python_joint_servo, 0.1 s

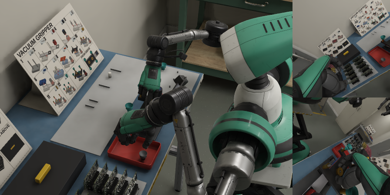R joints 90 42 -68 110 105 -73 -44, 439 -18 107, 15 4 -99, -29 96 -1, 26, tips 16 28 124, 24 69 125, 6 68 125, -10 40 63, -21 40 56. L joints 14 88 60 115 100 -115 25, 321 399 349, 0 0 -100, -100 0 0, 34, tips 15 -23 124, 24 -71 125, 7 -71 125, -10 -40 66, -21 -39 60. Torso joints 189. Base. Camera 28 1088 1169, 27 -70 -66, -93 -37 0
right.servo_j([1.568, 0.736, -1.184, 1.925, 1.827, -1.280, -0.765])
right.gripper.move(0.026)
right.move_thumb(0.016, 0.028, 0.124)
right.move_index(0.024, 0.069, 0.125)
right.move_middle(0.006, 0.068, 0.125)
right.move_ring(-0.010, 0.040, 0.063)
right.move_little(-0.021, 0.040, 0.056)
left.servo_j([0.252, 1.530, 1.054, 2.001, 1.745, -2.006, 0.438])
left.gripper.move(0.034)
left.move_thumb(0.015, -0.023, 0.124)
left.move_index(0.024, -0.071, 0.125)
left.move_middle(0.007, -0.071, 0.125)
left.move_ring(-0.010, -0.040, 0.066)
left.move_little(-0.021, -0.039, 0.060)
torso.move(0.189)
base.move(0.000, 0.000, 0.000)

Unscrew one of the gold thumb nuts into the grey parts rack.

right.servo_j([1.617, 0.808, -1.239, 2.118, 1.510, -1.162, -0.137])
right.gripper.move(0.027)
right.move_thumb(0.016, 0.027, 0.124)
right.move_index(0.024, 0.070, 0.125)
right.move_ring(-0.009, 0.040, 0.062)
right.move_little(-0.021, 0.039, 0.056)
left.servo_j([0.252, 1.531, 1.054, 2.000, 1.745, -2.006, 0.437])
left.gripper.move(0.033)
left.move_thumb(0.015, -0.022, 0.124)
left.move_index(0.024, -0.071, 0.126)
left.move_ring(-0.011, -0.040, 0.066)
